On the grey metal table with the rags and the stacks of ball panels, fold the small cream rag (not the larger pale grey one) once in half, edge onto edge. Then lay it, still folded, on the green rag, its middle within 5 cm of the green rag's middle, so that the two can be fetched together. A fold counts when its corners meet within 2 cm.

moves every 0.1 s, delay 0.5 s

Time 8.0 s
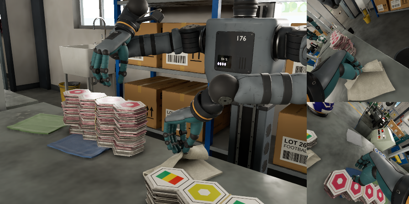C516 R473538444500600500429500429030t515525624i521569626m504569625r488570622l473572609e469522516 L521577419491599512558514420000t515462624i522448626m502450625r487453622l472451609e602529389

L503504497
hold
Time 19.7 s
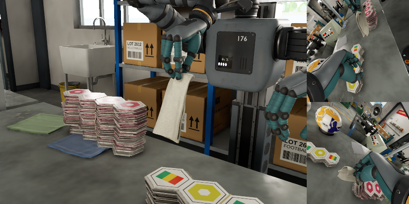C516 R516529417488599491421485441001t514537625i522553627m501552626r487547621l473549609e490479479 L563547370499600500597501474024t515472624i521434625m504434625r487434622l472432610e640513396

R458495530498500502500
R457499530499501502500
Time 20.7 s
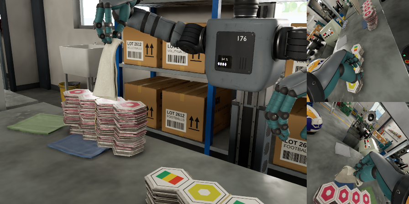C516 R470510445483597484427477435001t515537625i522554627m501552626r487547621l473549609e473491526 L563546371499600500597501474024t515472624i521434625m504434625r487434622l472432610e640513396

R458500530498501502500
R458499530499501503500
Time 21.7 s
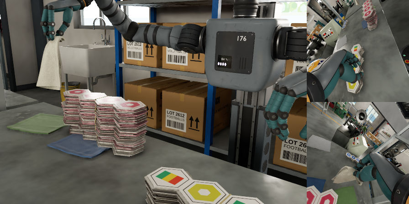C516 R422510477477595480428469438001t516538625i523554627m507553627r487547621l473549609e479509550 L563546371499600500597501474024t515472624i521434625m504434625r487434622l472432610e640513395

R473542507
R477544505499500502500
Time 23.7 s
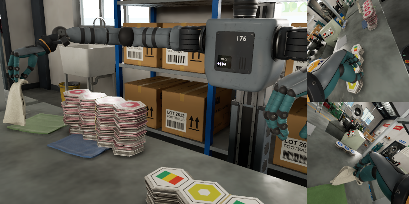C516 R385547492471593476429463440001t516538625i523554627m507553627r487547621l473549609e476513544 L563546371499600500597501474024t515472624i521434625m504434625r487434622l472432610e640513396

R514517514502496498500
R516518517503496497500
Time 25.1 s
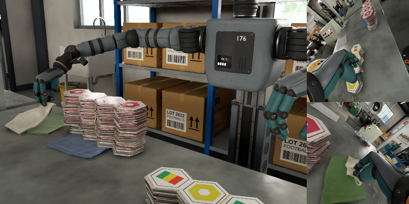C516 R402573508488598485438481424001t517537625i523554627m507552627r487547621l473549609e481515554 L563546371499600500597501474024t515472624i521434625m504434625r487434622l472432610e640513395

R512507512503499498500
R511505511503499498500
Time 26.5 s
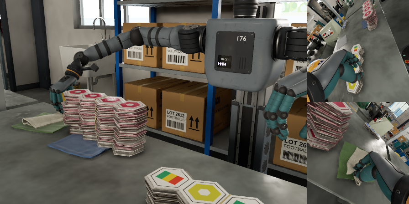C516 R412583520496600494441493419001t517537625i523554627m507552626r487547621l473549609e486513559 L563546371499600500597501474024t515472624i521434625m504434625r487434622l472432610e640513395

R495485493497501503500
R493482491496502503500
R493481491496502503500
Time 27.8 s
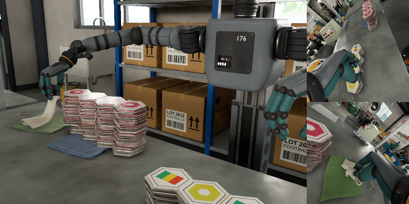C516 R404567512487598484436480426001t516537625i523554627m507552627r487547621l473549609e486513559 L563546371499600500597501474024t515472624i521434625m504434625r487434622l472432610e640513395

R497492498
hold
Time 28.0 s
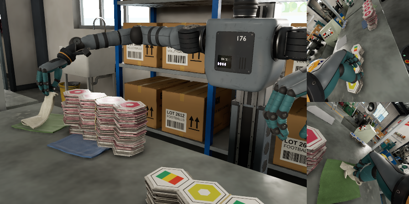C516 R402563511484597483434477429001t516537625i523554627m507552627r487547621l473549609e486512559 L563546371499600500597501474024t515472624i521434625m504434625r487434622l472432610e640513395

hold
hold
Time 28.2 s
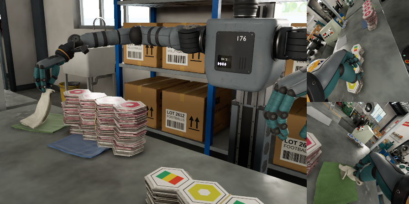C516 R400558509482597482432474431001t516537625i523554627m507552627r487547621l473549609e485512558 L563546371499600500597501474024t515472624i521434625m504434625r487434622l472432610e640513395

hold
hold
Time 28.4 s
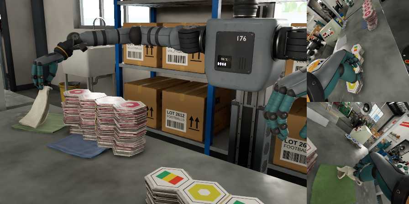C516 R398556509480596481431472433001t516537625i523554627m507552627r487547621l473549609e485513558 L563546371499600500597501474024t515472624i521434625m504434625r487434622l472432610e640513395

R502501506
R503502512501499500500
R504503514501499499500
R504502513
R503501508
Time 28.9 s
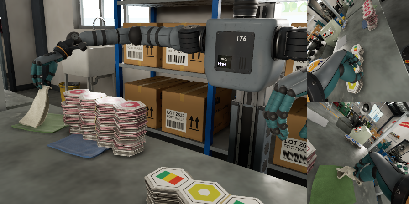C516 R398556509480596481431472433001t516537625i523554627m507552627r487547621l473549609e484513558 L563546371499600500597501474024t515472624i521434625m504434625r487434622l472432610e640513395

hold
hold
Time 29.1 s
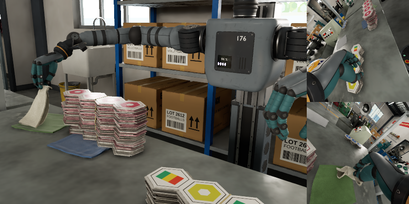C516 R398556510480596481431472433001t516537625i523554627m507552627r487547621l473549609e485512558 L563546371499600500597501474024t515472624i521434625m504434625r487434622l472432610e640513395

hold
hold
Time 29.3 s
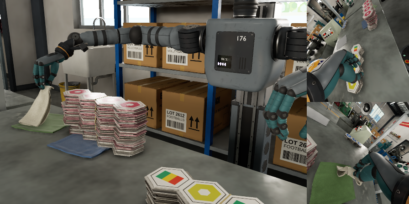C516 R399557513481596481432473432001t516537625i523554627m507552627r487547621l473549609e485512559 L563546371499600500597501474024t515472624i521434625m504434625r487434622l472432610e640513395

hold
R499494494
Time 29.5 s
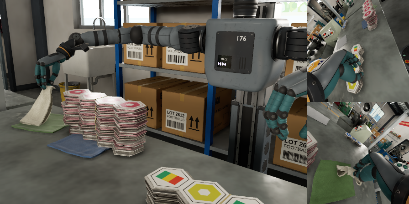C516 R399558515481596481432474432001t516537625i523554627m507552627r487547621l473549609e486512559 L563546371499600500597501474024t515472624i521434625m504434625r487434622l472432610e640513395

R497488488
R496485484500501501500
R496485483499502501500
R496486481499501501500
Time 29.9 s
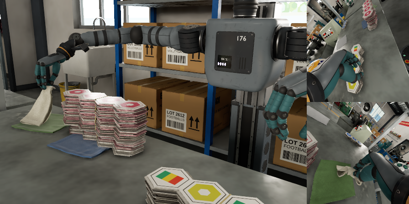C516 R399558515481597481432474432001t516537625i523554627m507552627r487547621l473549609e486512559 L563546371499600500597501474024t515472624i521434625m504434625r487434622l472432610e640513395

R496488479499501501500
R496491477499501502500
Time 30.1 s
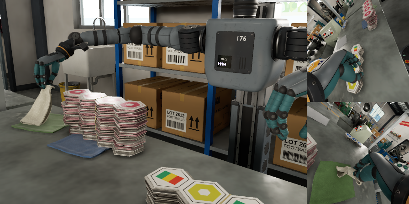C516 R398556513482597481432474432001t516537625i523554627m507552627r487547621l473549609e485512559 L563546371499600500597501474024t515472624i521434625m504434625r487434622l472432610e640513395

R496493476499501502500
R496495478499501501500
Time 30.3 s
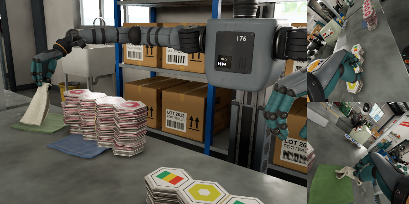C516 R397553509481596481431473433001t516537625i523554627m507552627r487547621l473549609e484513557 L563546371499600500597501474024t515472624i521434625m504434625r487434622l472432610e640513395

R496497481499501501500
R496499482499501501500
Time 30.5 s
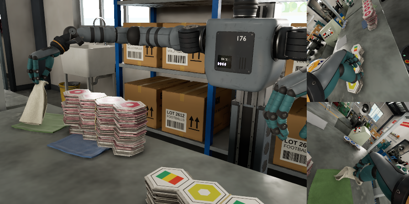C516 R396550505480596481431472433001t516537625i523554627m507552627r487547621l473549609e483513556 L563546371499600500597501474024t515472624i521434625m504434625r487434622l472432610e640513395

R496499482499501501500
R496500483
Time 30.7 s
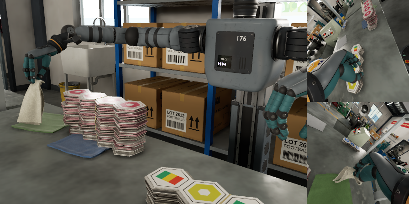C516 R395549500479596480431471434001t516537625i523554627m507552627r487547621l473549609e481514553 L563546371499600500597501474024t515472624i521434625m504434625r487434622l472432610e640513395

R497500486500501501500
R499500492e496498494
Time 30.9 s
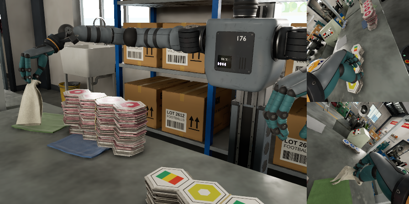C516 R393548495479596480430471435001t516538625i523554627m507552627r487547621l473549609e479514551 L563546371499600500597501474024t515472624i521434625m504434625r487434622l472432610e640513395

hold
R502499500
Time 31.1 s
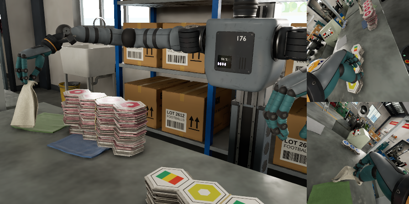C516 R392548492478595480430470435001t516538625i523554627m507552627r487547621l473549609e478515548 L563546371499600500597501474024t515472624i521434625m504434625r487434622l472432610e640513395

hold
hold
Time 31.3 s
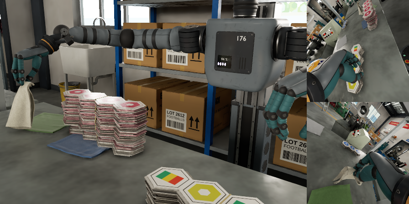C516 R391548487478595479430470436001t516538625i523554627m507552627r487547621l473549609e476515545 L563546371499600500597501474024t515472624i521434625m504434625r487434622l472432610e640513396

hold
hold
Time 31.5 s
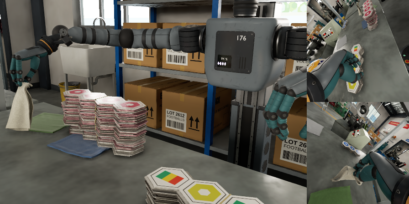C516 R391548485477595480429469436001t516538625i523554627m507552627r487547621l473549609e475515544 L563546371499600500597501474024t515472624i521434625m504434625r487434622l472432610e640513396

hold
hold
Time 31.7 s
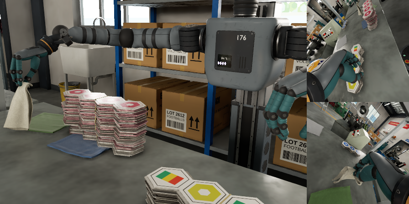C516 R391548485477595480430469436001t516538625i523554627m507552627r487547621l473549609e475515544 L563546371499600500597501474024t515472624i521434625m504434625r487434622l472432610e640513396

hold
hold
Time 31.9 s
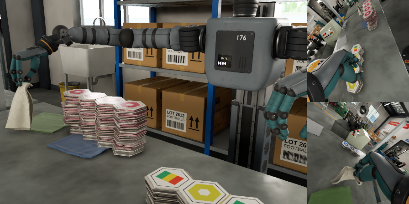C516 R391548485477595480430469436001t516538625i523554627m507552627r487547621l473549609e475515544 L563546371499600500597501474024t515472624i521434625m504434625r487434622l472432610e640513396

hold
hold
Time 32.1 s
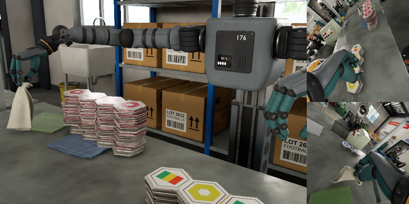C516 R391548485477595480430469436001t516538625i523554627m507552627r487547621l473549609e475515544 L563546371499600500597501474024t515472624i521434625m504434625r487434622l472432610e640513396

hold
hold
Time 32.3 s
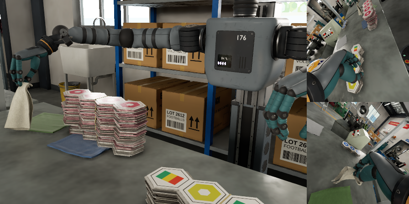C516 R391548485477595480430469436001t516538625i523554627m507552627r487547621l473549609e475515544 L563546371499600500597501474024t515472624i521434625m504434625r487434622l472432610e640513396

hold
hold
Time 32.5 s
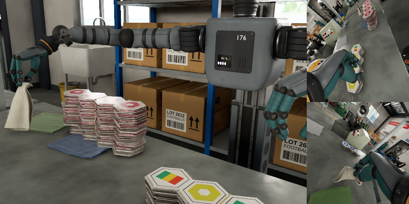C516 R391548485477595480430469436001t516538625i523554627m507552627r487547621l473549609e475515544 L563546371499600500597501474024t515472624i521434625m504434625r487434622l472432610e640513396

R504501506
R507503512
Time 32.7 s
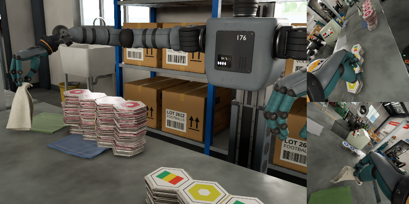C516 R391548485477595480430469436001t516538625i523554627m507552627r487547621l473549609e475515544 L563546371499600500597501474024t515472624i521434625m504434625r487434622l472432610e640513396

R509504515
R509504515
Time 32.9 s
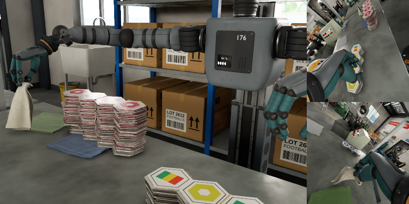C516 R391548485477595480430469436001t516538625i523554627m507552627r487547621l473549609e475515544 L563546371499600500597501474024t515472624i521434625m504434625r487434622l472432610e640513396

R508504514499499500500
R507504514500498500500
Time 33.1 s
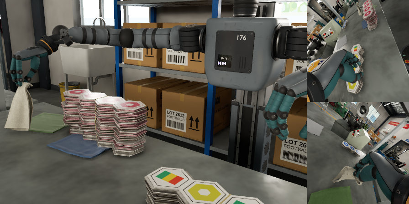C516 R391548485477595480430469436001t516538625i523554627m507552627r487547621l473549609e475515544 L563546371499600500597501474024t515472624i521434625m504434625r487434622l472432610e640513396

R507504514
R508504514500499499500
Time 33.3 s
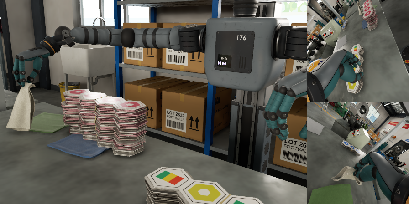C516 R392549488477595480430469436001t516538625i523554627m507552627r487547621l473549609e477515547 L563546371499600500597501474024t515472624i521434625m504434625r487434622l472432610e640513396

R508505515500499499500
R507506514501498499500
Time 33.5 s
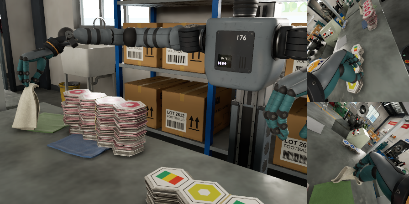C516 R394550492477595479430469436001t516538625i523554627m507552627r487547621l473549609e479514550 L563546371499600500597501474024t515472624i521434625m504434625r487434622l472432610e640513396

R507506513501498499500
R506507513501498499500
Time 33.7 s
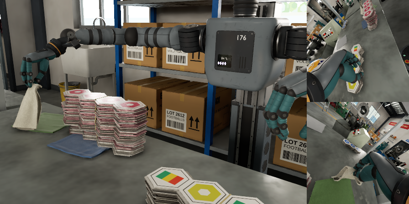C516 R395551495477595479431469435000t516538625i523554627m507552627r487547621l473549609e480514552 L563546371499600500597501474024t515472624i521434625m504434625r487434622l472432610e640513396

R506507512501498499500e503502504
R506507511501498499500e502503504
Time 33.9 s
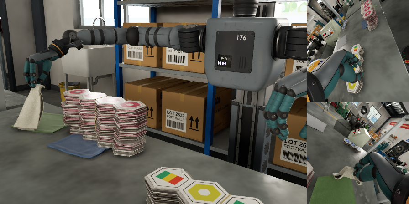C516 R396552497478595479431469435000t516538625i523554627m507552627r487547621l473549609e482513554 L563546371499600500597501474024t515472624i521434625m504434625r487434622l472432610e640513396

R504503506
R502500502500499500500
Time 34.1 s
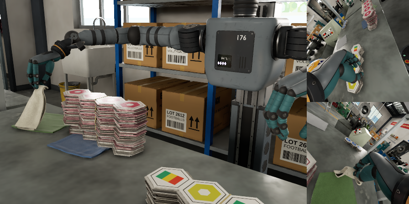C516 R398554500479595479431470434001t516538625i523554627m507552627r487547621l473549609e483512556 L563546371499600500597501474024t515472624i521434625m504434625r487434622l472432610e640513396

hold
hold
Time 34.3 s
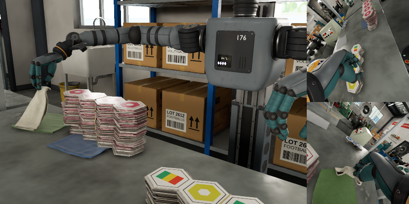C516 R399556503480596480432471432001t516538625i523554627m507552627r487547621l473549609e484512557 L563546371499600500597501474024t515472624i521434625m504434625r487434622l472432610e640513396

hold
R503507505501498499500
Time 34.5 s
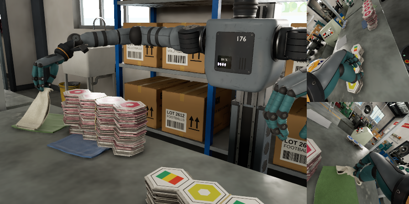C516 R400557506481596480433472431001t516537625i523554627m507552627r487547621l473549609e485513558 L563546371500600500597500474024t515472624i521434625m504434625r487434622l472432610e640513395

R505515510503496498500
R506519512504494497500
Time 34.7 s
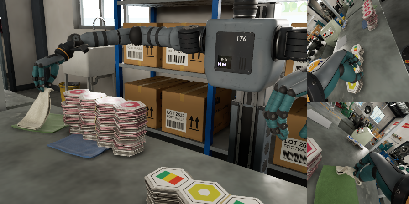C516 R400558506481596480434472431001t516537625i523554627m507552627r487547621l473549609e485513558 L563546371499600500597501474024t515472624i521434625m504434625r487434622l472432610e640513395

R506520512504494497500
R507521512504494497500
R507521512504494497500
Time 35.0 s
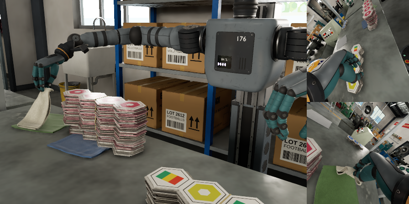C516 R400558506481596480434473431001t516537625i523554627m507552627r487547621l473549609e485513558 L563546371499600500597501474024t515472624i521434625m504434625r487434622l472432610e640513395

R506520511504495497500
R505519510505495497500
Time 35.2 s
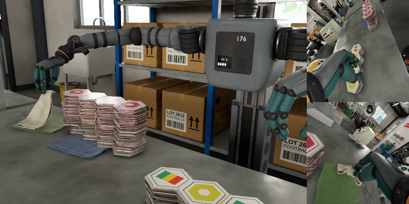C516 R401561508483597481435475428001t516537625i523554627m507552627r487547621l473549609e485513558 L563546371499600500597501474024t515472624i521434625m504434625r487434622l472432610e640513395

R505518509504495497500
R505517508503496498500
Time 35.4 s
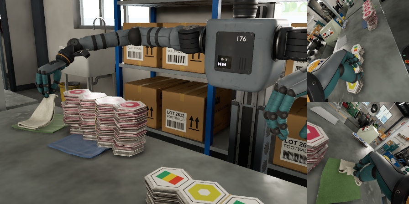C516 R402566511487598484438479424001t516537625i523554627m507552627r487547621l473549609e484514557 L563546371499600500597501474024t515472624i521434625m504434625r487434622l472432610e640513395

R504515508504496498500
R504512506503497498500
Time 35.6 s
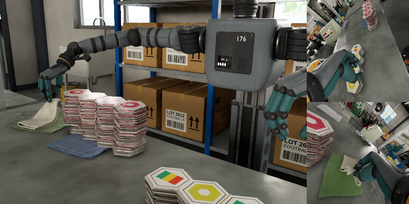C516 R403569513489598485440482422001t517537625i523554627m507552627r487547621l473549609e483514556 L563546371499600500597501474024t515472624i521434625m504434625r487434622l472432610e640513395

R503507504502498499500
R502502501
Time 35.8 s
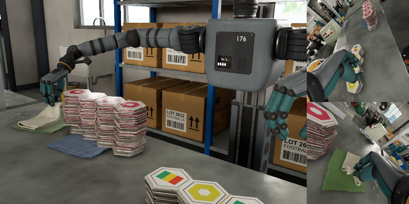C516 R405575516492599489444487418001t517537625i523554627m507552626r487547621l473549609e482515555 L563546371499600500597501474024t515472624i521434625m504434625r487434622l472432610e640513395

hold
hold
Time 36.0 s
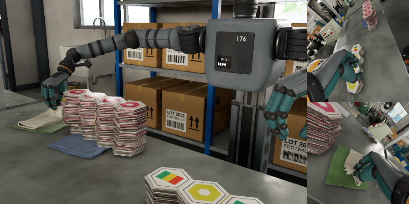C516 R405578518494599491446489417001t517537625i522554627m507551626r487547621l473549609e481516553 L563546371499600500597501474024t515472624i521434625m504434625r487434622l472432610e640513395

R502497502t503539479i496473487m498488493
R503495504t501527488i497483493m497495496r499506501l498506501
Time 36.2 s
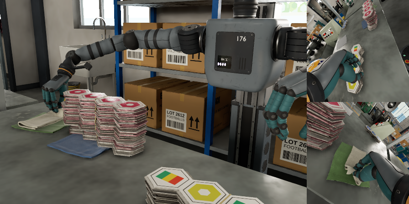C516 R406582520496600493448493415000t517537625i522554627m507551626r487547621l473549609e480517552 L563546371499600500597501474024t515472624i521434625m504434625r487434622l472432610e640513395

R504494505t499502497i499504498m497510499r500514501l497518501
R504494505t498483500i499517500m498518500r499523501l499525500
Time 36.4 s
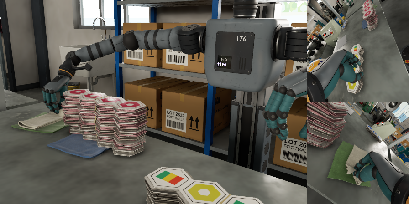C516 R406583520497600494449493414000t517537625i522554627m507551626r487547621l473549609e480517551 L563546371499600500597501474024t515472624i521434625m504434625r487434622l472432610e640513395

R503494505t499480500i500520498m499521500r500517500l501521499
R504494505t499480500i500519498m499518499r501509499l502511499
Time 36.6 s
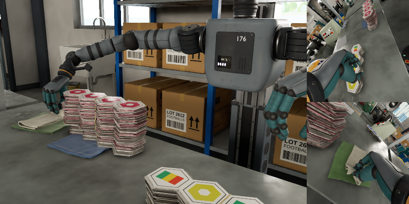C516 R406583520497600494449493414000t517537625i522554627m507551626r487547621l473549609e480517551 L563546371499600500597501474024t515472624i521434625m504434625r487434622l472432610e640513395

R506492507500501500500t500492500i500508499m499508500r501507499l501505499
R507489509500502500500t500499500i500501500m500502500
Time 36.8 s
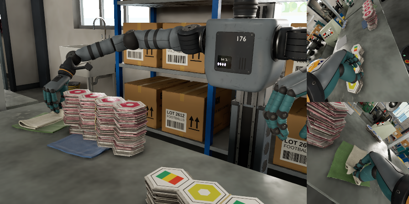C516 R406582520496600494449493414001t517537625i522554627m508551626r487547621l473549609e480517552 L563546371499600500597501474024t515472624i521434625m504434625r487434622l472432610e640513395

R509486510500502500500
R511483510500502500500t500502500i500498500m500499500
